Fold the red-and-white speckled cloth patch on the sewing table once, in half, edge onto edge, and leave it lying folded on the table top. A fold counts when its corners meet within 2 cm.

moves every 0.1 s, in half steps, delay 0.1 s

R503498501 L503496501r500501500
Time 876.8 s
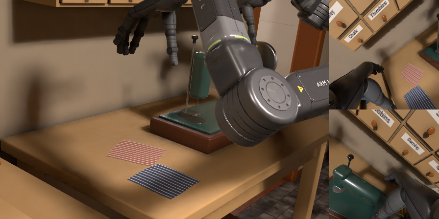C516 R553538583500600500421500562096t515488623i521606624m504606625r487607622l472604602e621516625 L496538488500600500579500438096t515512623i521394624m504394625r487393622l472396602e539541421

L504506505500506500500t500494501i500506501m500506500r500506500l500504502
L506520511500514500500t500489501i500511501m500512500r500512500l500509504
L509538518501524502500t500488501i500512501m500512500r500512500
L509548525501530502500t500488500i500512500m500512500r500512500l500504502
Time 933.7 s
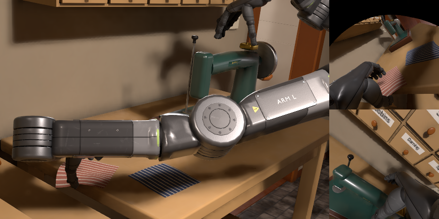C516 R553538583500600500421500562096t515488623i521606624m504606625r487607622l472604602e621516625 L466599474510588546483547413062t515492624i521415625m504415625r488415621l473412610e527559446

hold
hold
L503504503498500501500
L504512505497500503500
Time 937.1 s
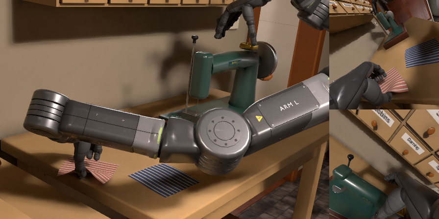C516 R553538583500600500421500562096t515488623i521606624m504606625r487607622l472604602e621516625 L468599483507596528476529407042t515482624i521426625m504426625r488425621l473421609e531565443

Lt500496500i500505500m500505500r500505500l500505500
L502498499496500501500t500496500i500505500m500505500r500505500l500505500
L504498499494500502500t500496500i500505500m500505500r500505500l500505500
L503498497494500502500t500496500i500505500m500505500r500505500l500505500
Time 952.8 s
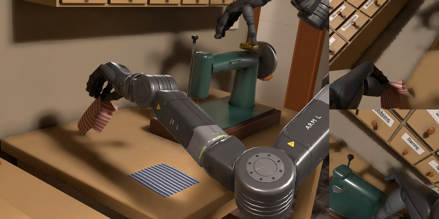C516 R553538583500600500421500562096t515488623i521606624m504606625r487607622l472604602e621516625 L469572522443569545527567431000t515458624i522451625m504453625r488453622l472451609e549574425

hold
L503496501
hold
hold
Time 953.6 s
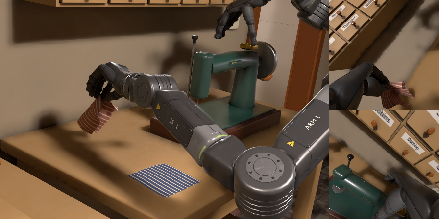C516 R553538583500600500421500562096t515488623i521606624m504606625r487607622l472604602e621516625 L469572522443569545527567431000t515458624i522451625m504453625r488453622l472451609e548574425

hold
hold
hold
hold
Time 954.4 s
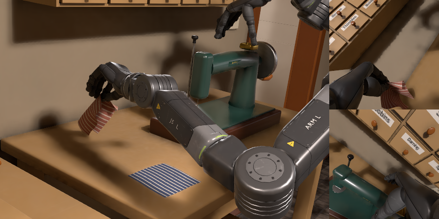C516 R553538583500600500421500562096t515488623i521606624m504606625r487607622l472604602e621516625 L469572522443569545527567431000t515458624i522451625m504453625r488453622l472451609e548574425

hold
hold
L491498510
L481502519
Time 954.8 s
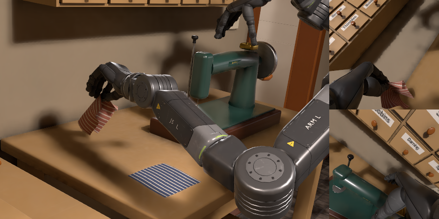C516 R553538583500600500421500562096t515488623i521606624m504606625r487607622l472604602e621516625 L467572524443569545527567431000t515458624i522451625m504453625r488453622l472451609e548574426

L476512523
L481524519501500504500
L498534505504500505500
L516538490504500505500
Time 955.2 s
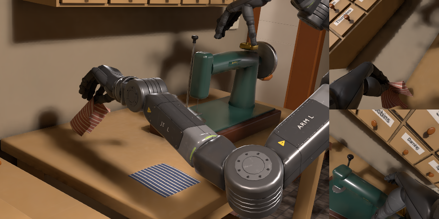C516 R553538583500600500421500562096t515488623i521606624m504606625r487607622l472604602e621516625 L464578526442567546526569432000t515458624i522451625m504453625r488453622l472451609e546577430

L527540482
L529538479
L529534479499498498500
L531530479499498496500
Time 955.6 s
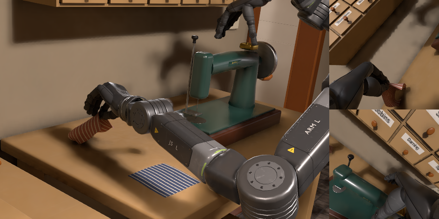C516 R553538583500600500421500562096t515488623i521606624m504606625r487607622l472604602e621516625 L470586522442567546527569433000t515458624i522451625m504453625r488453622l472451609e553579425

L534530475497498492500
L536526475495498491500
L534526475492498488500
L532526476488498483500
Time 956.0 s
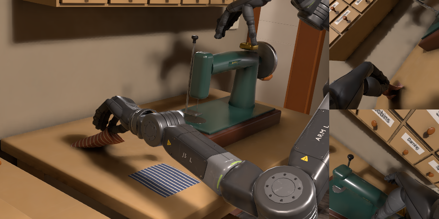C516 R553538583500600500421500562096t515488623i521606624m504606625r487607622l472604602e621516625 L476592517445572543532565431000t515458624i522451625m504453625r488453622l472451609e559581421

L532524476484498478500
L534522475480498473500
L532516478479498471500
L531512479479498471500
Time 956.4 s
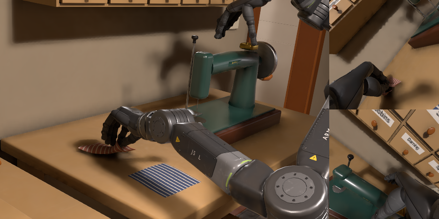C516 R553538583500600500421500562096t515488623i521606624m504606625r487607622l472604602e621516625 L483598512459586532543549424000t515458624i522451625m504453625r488453622l472451609e560577417

L524508483483498476500
L517504488487498481500
L509500495492498490500
hold
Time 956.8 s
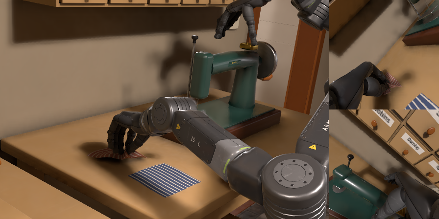C516 R553538583500600500421500562096t515488623i521606624m504606625r487607622l472604602e621516625 L486600508471593523550535421000t515458624i522450625m504453625r488453622l472451609e558572415

hold
hold
L498484505496502495500
L491466510492502488500
L486448514488500483500
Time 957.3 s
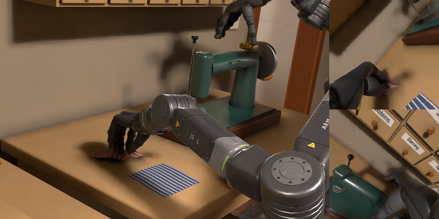C516 R553538583500600500421500562096t515488623i521606624m504606625r487607622l472604602e621516625 L486598509474594521550532420000t515458624i522450625m504453625r488453622l472451609e553568416

L486440514482500479500e441468538
L489436512479500476500e440480551
L495440510478500474500
L499444509477500472500
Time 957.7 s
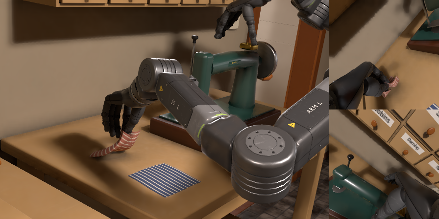C516 R553538583500600500421500562096t515488623i521606624m504606625r487607622l472604602e621516625 L484586511492599506555510417000t515457624i522450626m504452626r488453622l472451609e541563426

L502446512477500472500
L505456513477500472500
L507464513477500472500
L506476511477500472500
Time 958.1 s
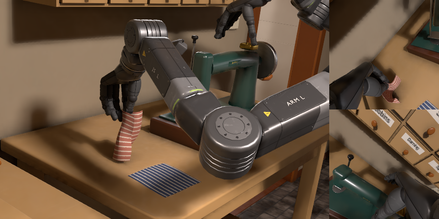C516 R553538583500600500421500562096t515488623i521606624m504606625r487607622l472604602e621516625 L484578512510599492554488417000t515457624i522449626m504452626r488453622l472451609e531561441

L506484511477500472500
L508490510478500474500e473476556
L511492507478502474500e477468544
L510494503480500479500e482472534
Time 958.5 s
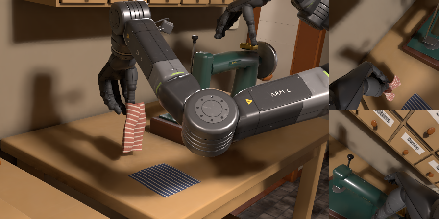C516 R553538583500600500421500562096t515488623i521606624m504606625r487607622l472604602e621516625 L486575514530592477549464421000t515456624i522449626m504452626r488453622l472451609e525556453

L510496503486500486500e488482526
L507496502493500492500e495490515
hold
hold
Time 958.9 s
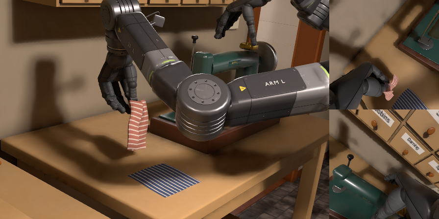C516 R553538583500600500421500562096t515488623i521606624m504606625r487607622l472604602e621516625 L488574514539587469545453424000t515456623i522449626m504451626r488453622l472451609e523553456

hold
hold
hold
hold
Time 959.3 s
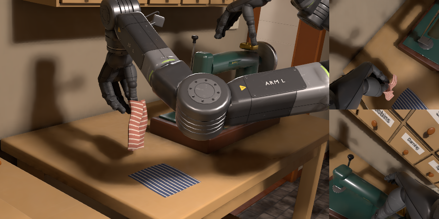C516 R553538583500600500421500562096t515488623i521606624m504606625r487607622l472604602e621516625 L488574514539587469545453424000t515456623i522449626m504451626r488453622l472451609e523553456

hold
L502498499
hold
hold
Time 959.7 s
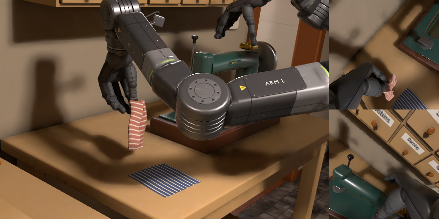C516 R553538583500600500421500562096t515488623i521606624m504606625r487607622l472604602e621516625 L488575514539587469545453424000t515456623i522449626m504451626r488453622l472451609e523553456

hold
hold
hold
L502494499507498502500e503496484
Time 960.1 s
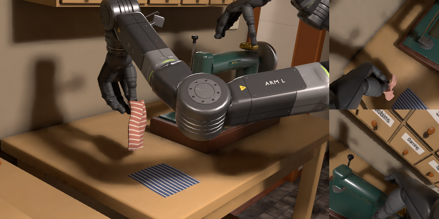C516 R553538583500600500421500562096t515488623i521606624m504606625r487607622l472604602e621516625 L488575514539587469545453424000t515456623i522449626m504451626r488453622l472451609e523553456

L503494497517496505500e506492464
L502492495525496506500
L502492493532494506500
L502490493534494507500
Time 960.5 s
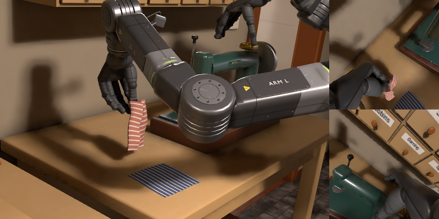C516 R553538583500600500421500562096t515488623i521606624m504606625r487607622l472604602e621516625 L487574514537591482548464420000t515456624i522449626m504452626r488453622l472451609e526553447

L504492492534492507500
L502492495534492507500
L502492493534494507500
L502492493534494507500
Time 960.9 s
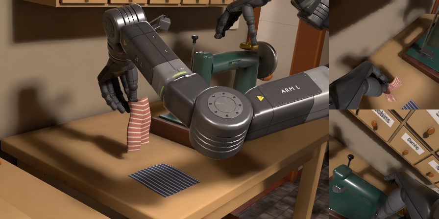C516 R553538583500600500421500562096t515488623i521606624m504606625r487607622l472604602e621516625 L487573513532594510554491416000t515457624i522449626m504452626r488453622l472451609e532555435

L504494492534492507500e538504444
L504494492534492507500
L502494493532494508500
L502494495527494505500
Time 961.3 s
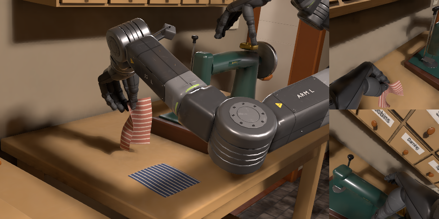C516 R553538583500600500421500562096t515488623i521606624m504606625r487607622l472604602e621516625 L487572513525591534558514420000t514457624i522450626m504452626r488453622l472451609e540554423

L503496497520496503500
L502496499
hold
hold
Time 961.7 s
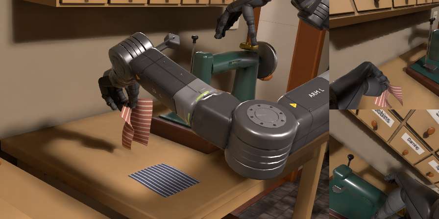C516 R553538583500600500421500562096t515488623i521606624m504606625r487607622l472604602e621516625 L487571513523588542559522422000t514457624i522450626m504452626r488453622l472451609e542553420

hold
hold
hold
hold
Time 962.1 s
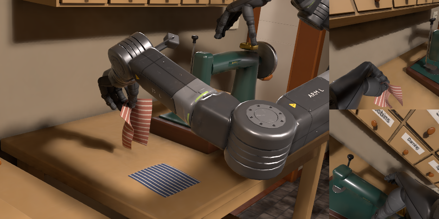C516 R553538583500600500421500562096t515488623i521606624m504606625r487607622l472604602e621516625 L487571513523588542559522422000t514457624i522450626m504452626r488453622l472451609e542553420

hold
hold
hold
hold
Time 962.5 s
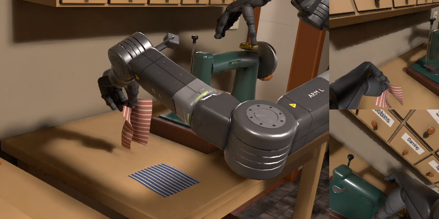C516 R553538583500600500421500562096t515488623i521606624m504606625r487607622l472604602e621516625 L487571513523588542559522422000t514457624i522450626m504452626r488453622l472451609e542553420

hold
L494506506501496497500
L483518512504492492500
L474528518505488490500
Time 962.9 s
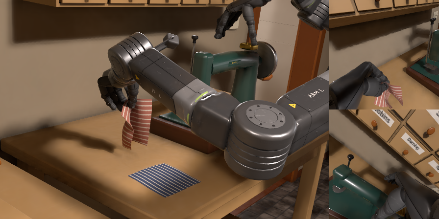C516 R553538583500600500421500562096t515488623i521606624m504606625r487607622l472604602e621516625 L486573513524587543561521423000t514457624i522450626m504452626r488453622l472451609e542556422

L471530514506486487500
L467530503509488484500
L465530491510490481500
L464526481511490483500
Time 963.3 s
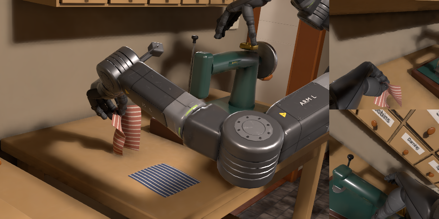C516 R553538583500600500421500562096t515488623i521606624m504606625r487607622l472604602e621516625 L479579515529582550569518430000t515457624i522450626m504452626r488453622l472451609e540562427

L463522475512492485500
L467526472512494485500
L470528475512494485500
L476526479511496488500
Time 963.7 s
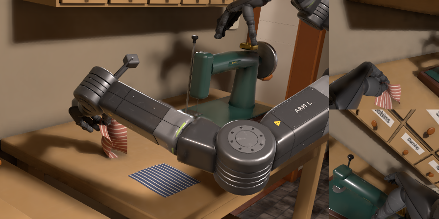C516 R553538583500600500421500562096t515488623i521606624m504606625r487607622l472604602e621516625 L470586510536572559575515436000t514457624i522450626m504452626r488453622l472451609e539567431

L483518483507498491500
L492508490
hold
L503498501500500500500
